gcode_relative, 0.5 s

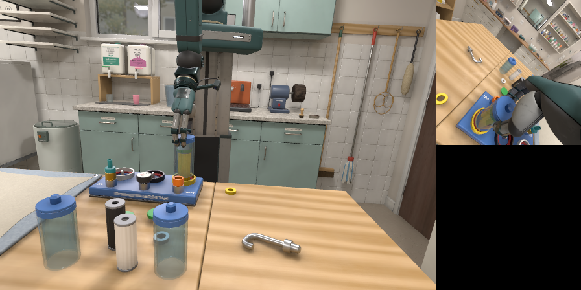R 448 -66 152, 0 0 -100, 98 -20 0, 50, tips 15 13 124, 21 78 125, 4 77 125. Base. Camera 1137 -35 325, -96 9 -26, 8 100 5

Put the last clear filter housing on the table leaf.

G91 G1 X0.3 Y0.4 Z16.1 A0.0 B0.0 C0.0 S34.6
